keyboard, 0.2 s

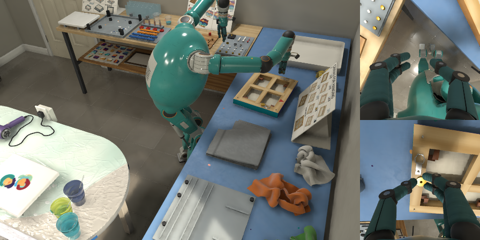R 579 1131 1677, 0 100 -1, -40 -1 -92, 11, tips 0 -14 145, 12 13 146, -12 15 147. L 214 975 1870, 0 100 1, 18 1 -98, 40, tips 0 29 146, 12 -28 147, -12 -28 147. Base. Camera 2027, -4 67 74, 100 7 0

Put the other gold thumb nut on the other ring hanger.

R> d1 f2 x11
